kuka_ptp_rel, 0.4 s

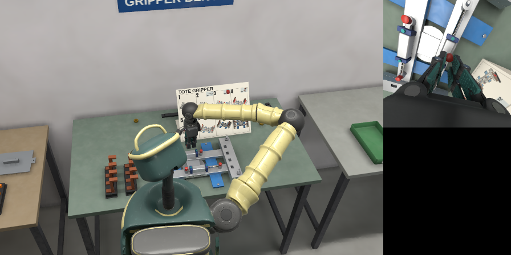R joints 120 45 67 121 107 80 -33, 615 -138 118, 1 -1 -100, 98 21 0, 15. Torso joints 540. Base. Camera -804 12 1568, 73 -8 -68, -9 -100 2

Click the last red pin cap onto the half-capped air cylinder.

PTP_REL {A1 -1.46, A2 -9.64, A3 0.83, A4 -0.33, A5 0.06, A6 -4.12, A7 14.16}
GRIP(8.2)
